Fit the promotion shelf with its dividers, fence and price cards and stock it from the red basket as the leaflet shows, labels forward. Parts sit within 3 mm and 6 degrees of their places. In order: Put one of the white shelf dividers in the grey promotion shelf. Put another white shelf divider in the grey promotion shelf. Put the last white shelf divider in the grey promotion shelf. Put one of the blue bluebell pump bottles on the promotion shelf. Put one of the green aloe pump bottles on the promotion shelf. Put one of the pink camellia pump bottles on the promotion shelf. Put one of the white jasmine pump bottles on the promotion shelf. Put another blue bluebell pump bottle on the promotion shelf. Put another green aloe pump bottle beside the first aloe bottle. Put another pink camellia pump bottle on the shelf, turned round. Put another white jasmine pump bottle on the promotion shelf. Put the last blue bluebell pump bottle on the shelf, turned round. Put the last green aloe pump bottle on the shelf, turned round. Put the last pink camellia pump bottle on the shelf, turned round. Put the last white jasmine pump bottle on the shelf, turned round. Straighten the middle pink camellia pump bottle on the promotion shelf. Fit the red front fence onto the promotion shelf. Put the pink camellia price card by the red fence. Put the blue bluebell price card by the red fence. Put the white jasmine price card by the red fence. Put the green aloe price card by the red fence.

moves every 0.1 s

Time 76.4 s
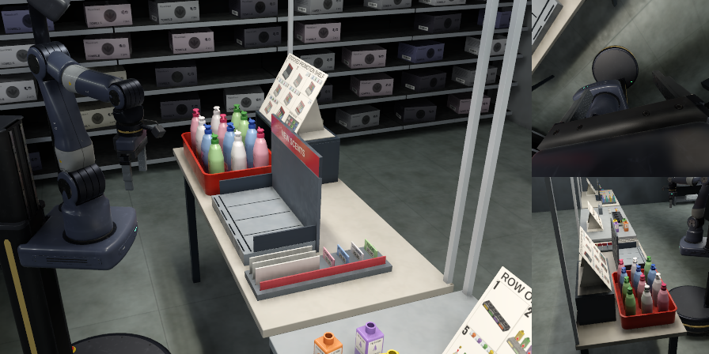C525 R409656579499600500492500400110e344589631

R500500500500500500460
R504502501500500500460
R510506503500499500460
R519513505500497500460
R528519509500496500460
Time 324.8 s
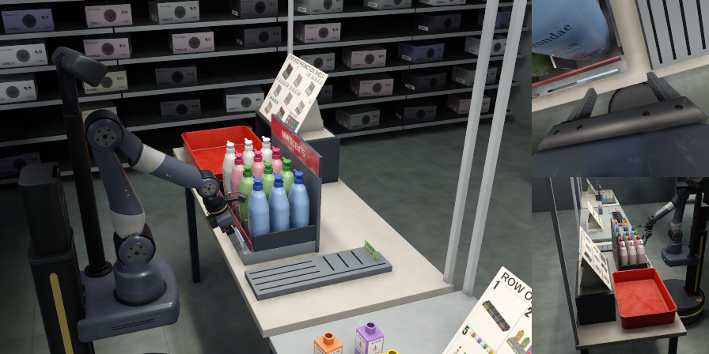C525 R471733621533594511532500405093e387628595

R524501448
R531501454499500500503
R541501468499500500500
R550501483
R555500497
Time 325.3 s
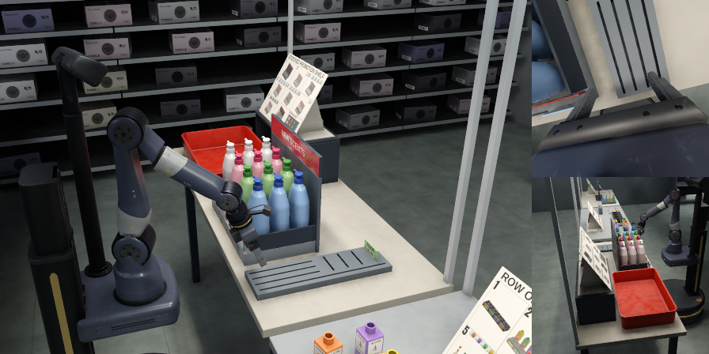C525 R489734604534594511531500405096e403627598

R557500507
R556500513500500500500
R555500515
R555500515
R555500515
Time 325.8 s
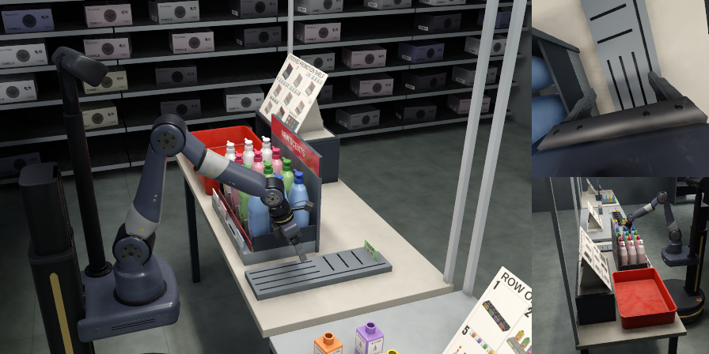C525 R522734611533594511531500405096e429633600

R553500515
R554500515
R554500515501499500500
R553500515
R552500514
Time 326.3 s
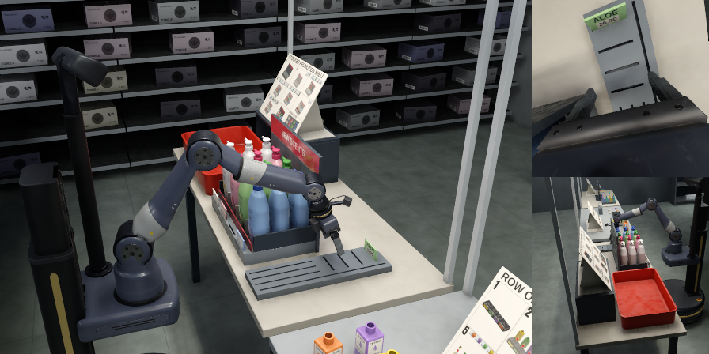C525 R551734620532594511532500405096e452646604

R553499514
R551499514
R547499513
R534499509
R522499506
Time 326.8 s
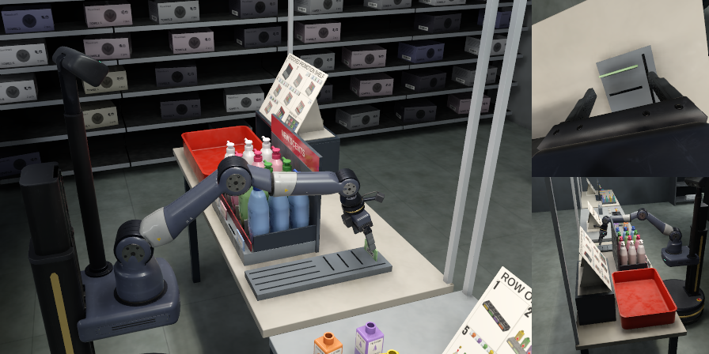C525 R574734627532594511532501405096e472668608

R510498503
hold
R500498499
hold
hold
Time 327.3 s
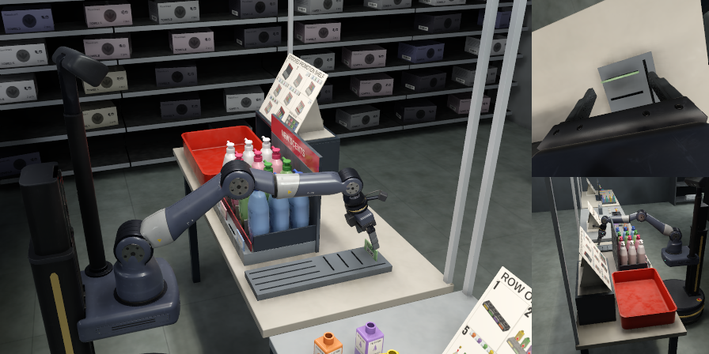C525 R577734628533594511532500405096e474671609

R502506501
R504513502
R506519502
R507521502
R507521502
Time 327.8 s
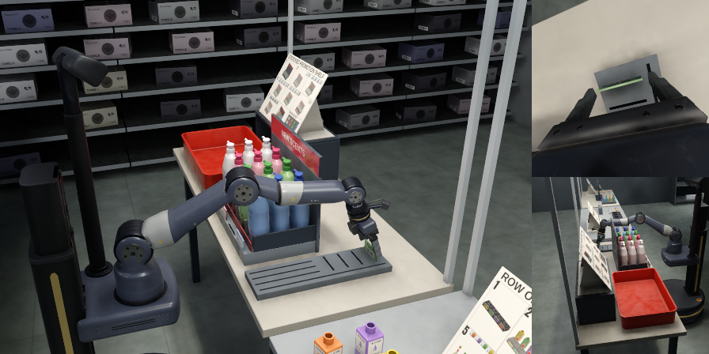C525 R580743629533594511532500405096e477677609

R505515502
R502507501
hold
hold
R499499500500500500471
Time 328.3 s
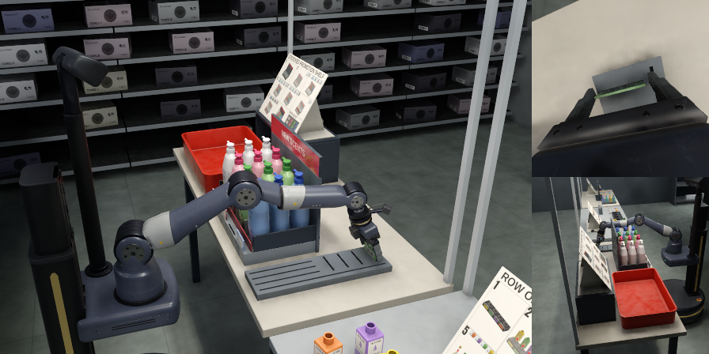C525 R581746629533594511532500405096e479681610

hold
hold
R499499499
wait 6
R499499500
hold
hold
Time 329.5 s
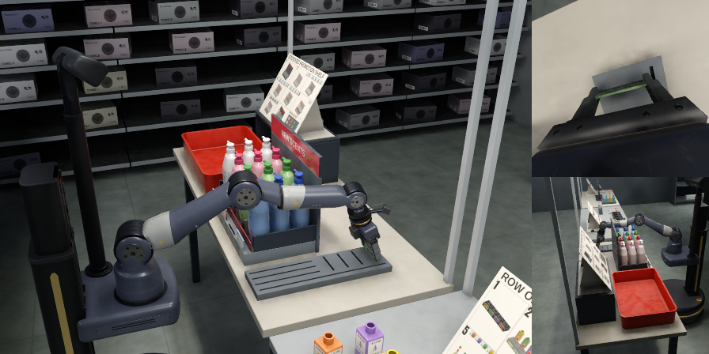C525 R581746629533594511532500405079e479681610

R499491500
R499484500
R497484499
R493488498
R483487495
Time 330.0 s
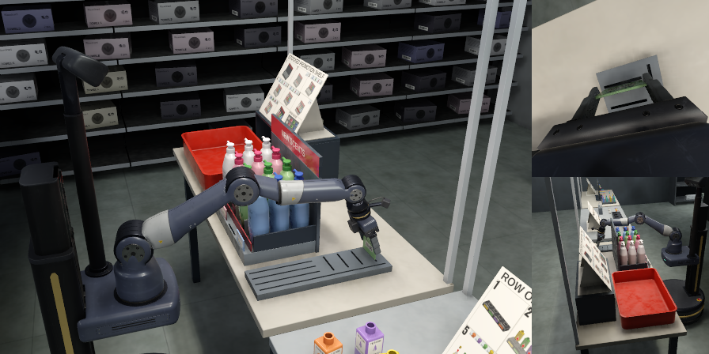C525 R579739629533594511532500405079e477677610

R471485492
R458487488
R451491486
R447495485
R446498485
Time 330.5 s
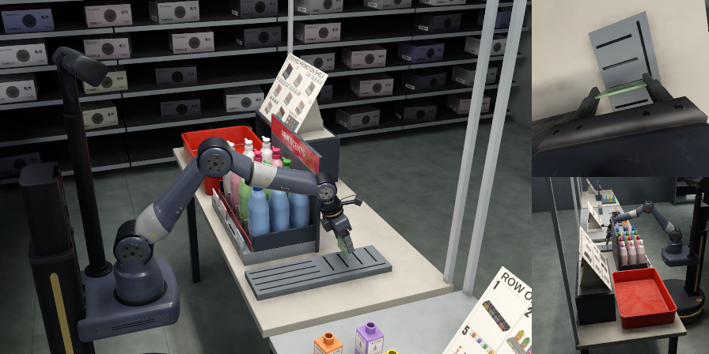C525 R555735622533594512532500405079e459652606

R447499486
R447499486
R447498486
R448499486
R447499485
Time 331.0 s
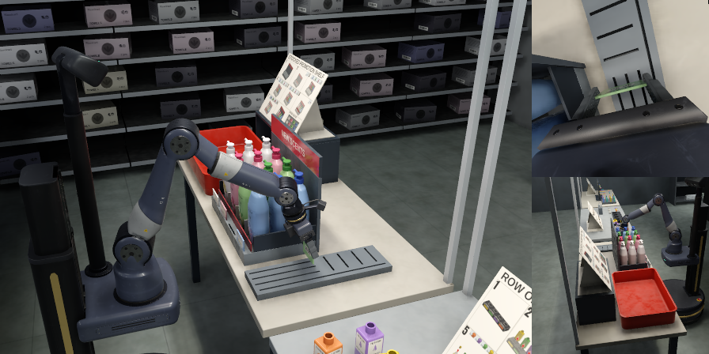C525 R526735614533594512532500405079e437637601

R447499485
R447499486
R448499486
R448499486
R448499489
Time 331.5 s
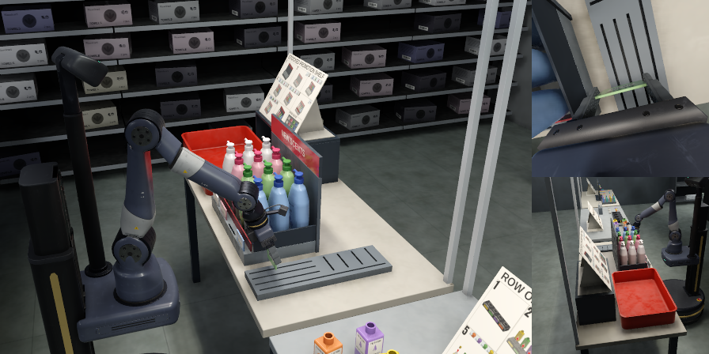C525 R497734606533594512532501405079e414629598

R447498496
R448498505
R456499520
R466499535
R476499545
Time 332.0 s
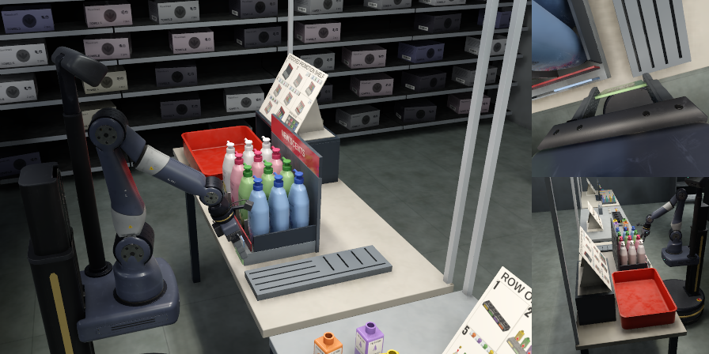C525 R473734615533594511532500405079e390627597

R483499551
R486499553
R486499554
R488499552
R491499551499500500500
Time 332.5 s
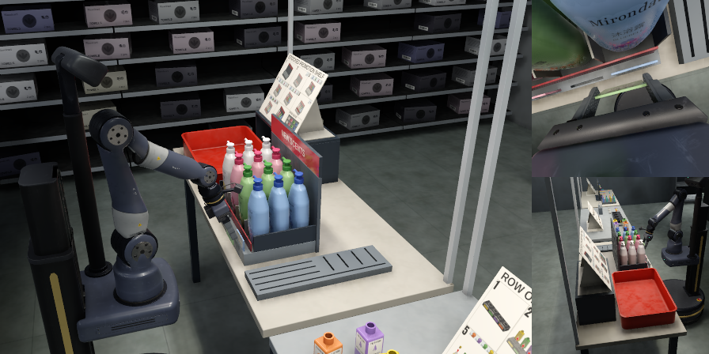C525 R465734643533594510532499405079e392627595

R496500547498500499500
R500500543497500498500
R502500533497500498500
R503499522498500499500
R502499510
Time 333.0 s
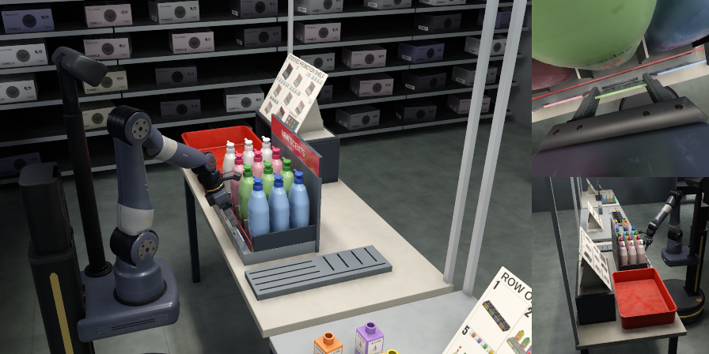C525 R465733660536593505531493405079e402628605

hold
R500500500
hold
hold
hold
R501500499
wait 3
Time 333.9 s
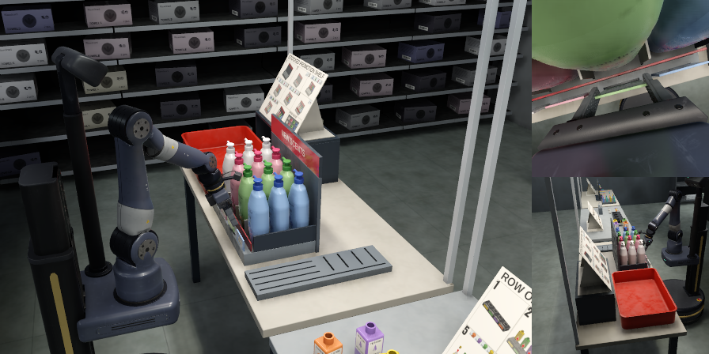C525 R465734660536593505531493405079e402628605

R500500499500499497500
R500502499502499493500
R500503499504499490500
R499503500503499492500
R499504500
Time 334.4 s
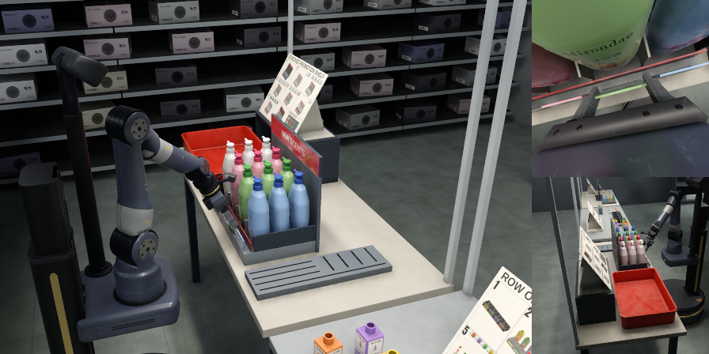C525 R465735660547588509532493405079e401628604

R499504499
R498503499
R497502500
R497502502500499502500
R498503502500499504500
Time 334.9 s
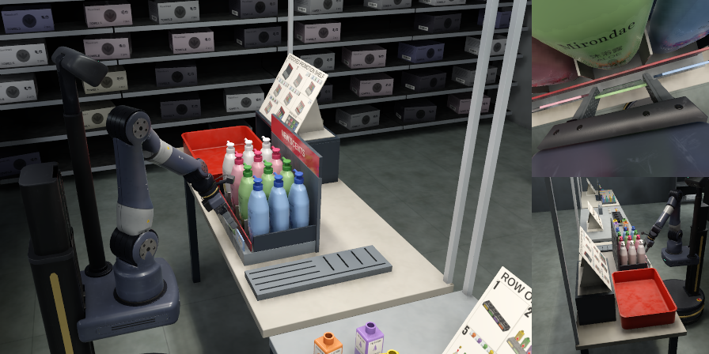C525 R465736661548587510532493405079e401628605

R499504500501500506500
R500504498502500507500
R501505498502500507500
R501505498501500506500
R501504498500500505500
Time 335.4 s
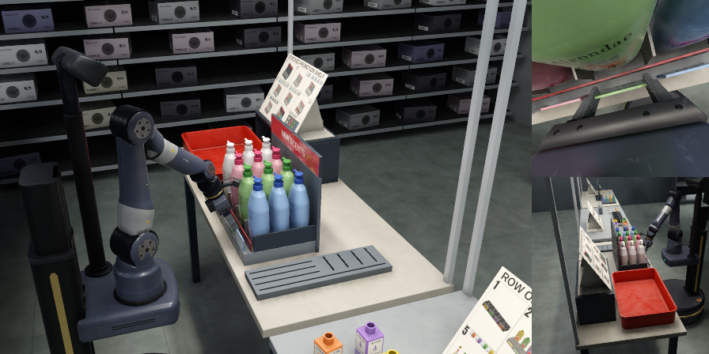C525 R466738661538592512532499405079e404628606

R501504499500500505500
R500505499
R500504499
hold
hold
R500500499
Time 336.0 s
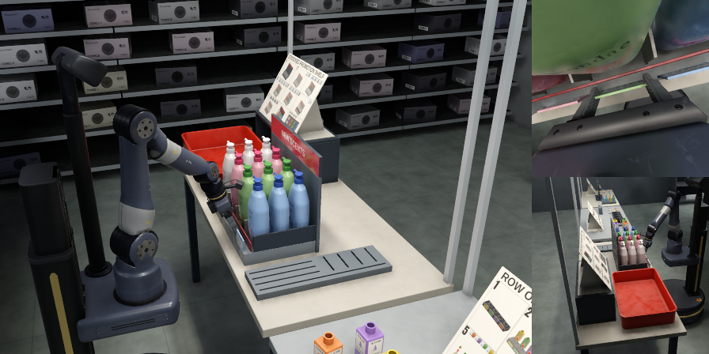C525 R466740661534593512532500405079e405628608

hold
hold
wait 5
R500500499500500500514
hold
hold
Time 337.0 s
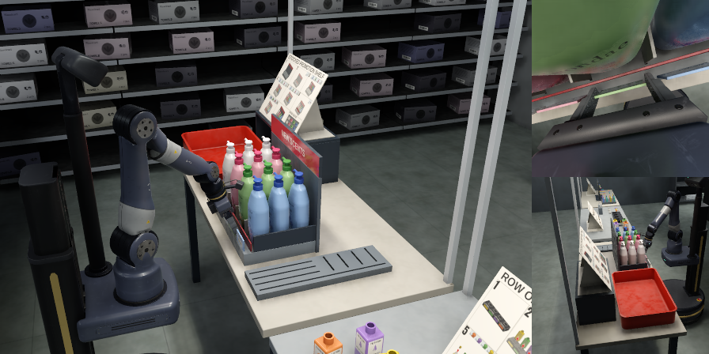C525 R466740661534593512532500405089e405628608

R500499500
hold
hold
hold
R498495499
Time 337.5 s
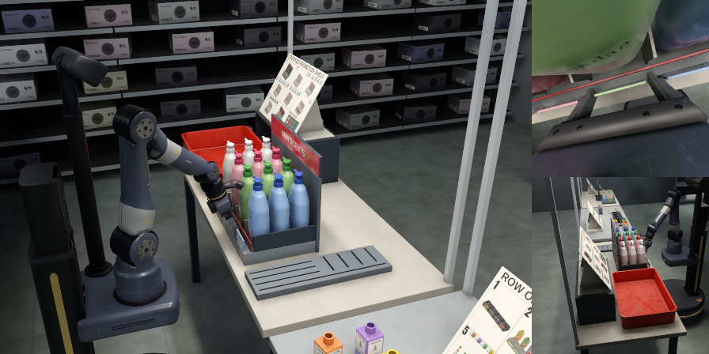C525 R466740661534593512532501405093e405628608

R496489498
R492479497
R490470496
R489462496
R490458496
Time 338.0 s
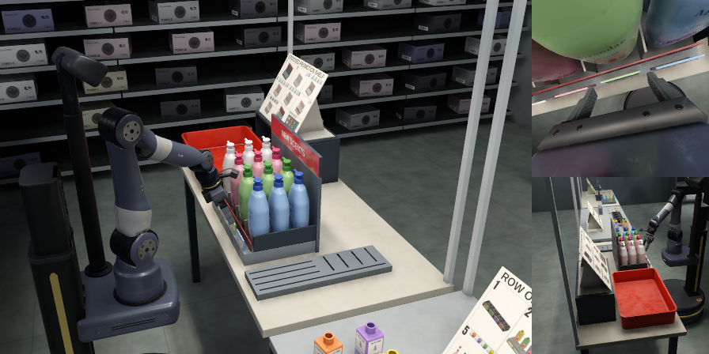C525 R462727659534593512532501405093e396627598

R490460496
R492464497
R494473498
R497484498
R499492499
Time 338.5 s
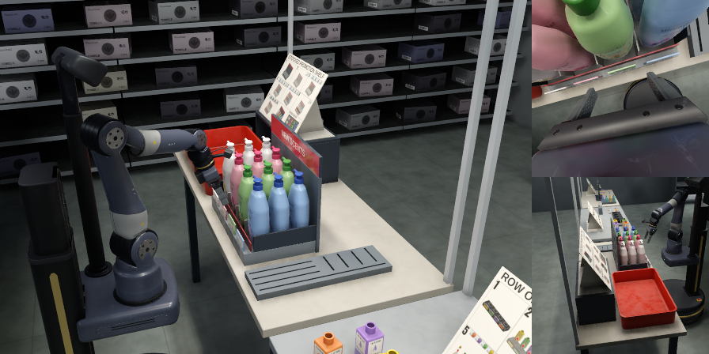C525 R458710658534593512532501405093e389628588

hold
hold
hold
hold
hold
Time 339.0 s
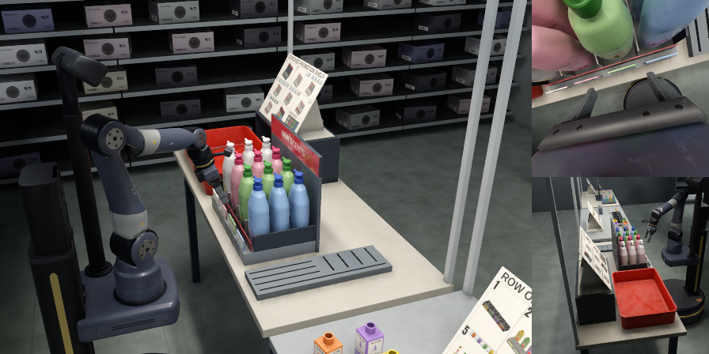C525 R458710658534593512532501405093e389628588

hold
hold
hold
hold
hold
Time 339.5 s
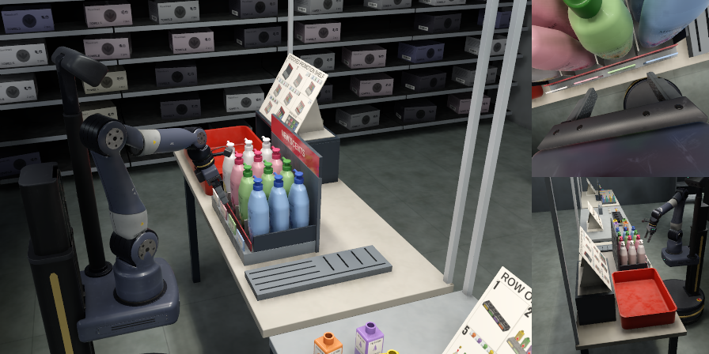C525 R458710658534593512532501405093e389628588

done
